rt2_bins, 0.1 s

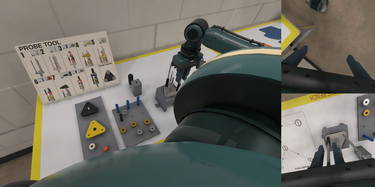R 267 -490 975, 0 0 -100, 34 94 0, 24. L 278 361 982, 0 -1 -100, -29 96 0, 110. Base. Head -45 49. Camera 85 -55 1367, 47 -47 -75, -70 -71 0

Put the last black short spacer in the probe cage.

0 127 129 137 128 128 128 199 128 128 128 128 128 128 0 128 128 128 128 128
